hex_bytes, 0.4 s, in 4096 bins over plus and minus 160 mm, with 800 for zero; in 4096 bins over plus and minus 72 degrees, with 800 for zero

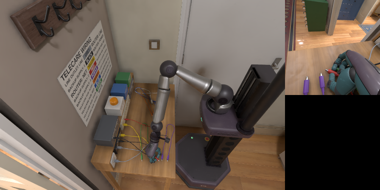R 29 1046 395, 32 93 -19, -71 10 -70, 0, tips 18 35 106, 19 57 107, 7 43 68, -10 40 60, -21 40 55. Base. Camera 1845, -5 73 68, 100 6 0

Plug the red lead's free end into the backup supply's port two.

8037FC7A4800800800FEF7FB80F8028007FE8058008027E68008077F27F48037FA800800800
